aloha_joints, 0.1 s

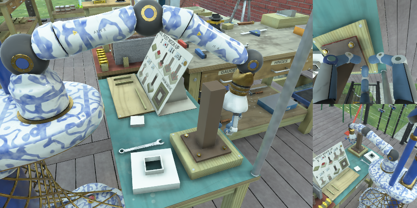R joints 1 73 -29 52 25 71 24, 622 -148 839, -19 -4 -98, 67 -74 -10, 21, tips 0 -18 132, 16 9 133, -16 9 133. Torso joints 580. Base. Camera 224 -611 1349, 25 78 -57, 95 -31 -2
[0.010, 1.267, -0.511, 0.902, 0.428, 1.238, 0.415, 0.14, 0.000, -0.018, 0.132, 0.016, 0.009, 0.133, -0.016, 0.009, 0.133, 0.580, 0.000, 0.000, 0.000]

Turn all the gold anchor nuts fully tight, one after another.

[0.123, 1.351, -0.542, 0.733, 0.482, 1.371, 0.667, 0.15, 0.000, -0.018, 0.132, 0.015, 0.009, 0.133, -0.015, 0.010, 0.133, 0.580, 0.000, 0.000, 0.000]
